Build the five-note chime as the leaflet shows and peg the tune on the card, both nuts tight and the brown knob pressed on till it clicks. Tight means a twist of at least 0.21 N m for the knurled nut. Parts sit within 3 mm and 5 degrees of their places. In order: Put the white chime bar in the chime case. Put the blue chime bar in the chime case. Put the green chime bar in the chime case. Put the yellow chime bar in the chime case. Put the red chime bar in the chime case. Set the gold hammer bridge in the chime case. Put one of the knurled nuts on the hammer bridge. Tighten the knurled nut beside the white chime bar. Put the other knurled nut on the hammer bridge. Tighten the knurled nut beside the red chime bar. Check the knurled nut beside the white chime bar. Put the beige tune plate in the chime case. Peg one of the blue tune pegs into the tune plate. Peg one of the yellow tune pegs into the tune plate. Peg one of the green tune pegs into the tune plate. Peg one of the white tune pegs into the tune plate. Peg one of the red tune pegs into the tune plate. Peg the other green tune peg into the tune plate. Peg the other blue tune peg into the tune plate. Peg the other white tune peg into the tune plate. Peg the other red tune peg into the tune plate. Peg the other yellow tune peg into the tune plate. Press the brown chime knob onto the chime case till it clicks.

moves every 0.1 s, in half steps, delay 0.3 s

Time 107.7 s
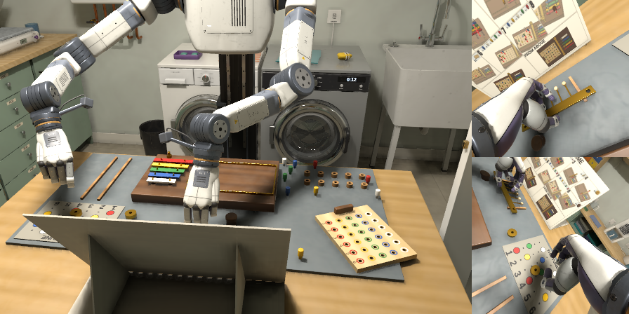C529 R394632461501600500545500411014t518527607i517567608m507543574r490541566l479539559e372579563 L473646442494598518514483598015t515478624i521429626m506466578r488428622l482467568e537590518

L499512504
L499512504
L498512503
L499512502
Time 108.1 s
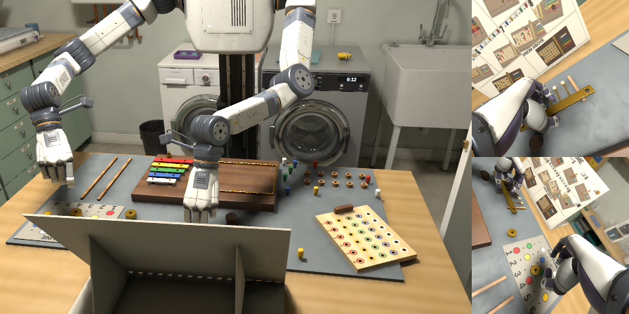C529 R394632461500600500545500411014t518527607i517567608m507543574r490541566l479539559e372579563 L473648443493598517514484598015t515478624i521429626m506466578r488428622l482467568e537590519

L499510502
L499508502
hold
L500502500
